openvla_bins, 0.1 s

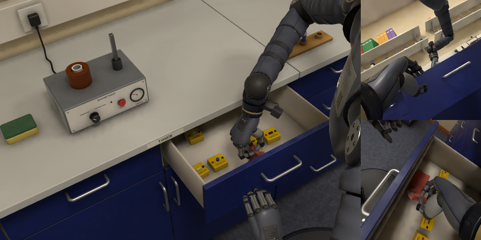R 225 101 1355, 44 64 63, -78 62 -8, 0, tips 17 39 106, 19 55 107, 6 45 63, -10 43 56, -22 42 51. L 210 212 1180, -15 -38 91, 13 91 40, 32, tips 15 -23 124, 21 -70 125, 4 -70 125, -12 -70 122, -27 -72 109. Camera 1093, -7 -72 -69

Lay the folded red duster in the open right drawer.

136 130 137 127 126 130 0 128 128 128 128 128 128 128 128 128 128 128 128 128 128 128 128 128 128 128 128 128 83 128 128 128 128 128 128 128 128 128 128 128 128 128 128 128
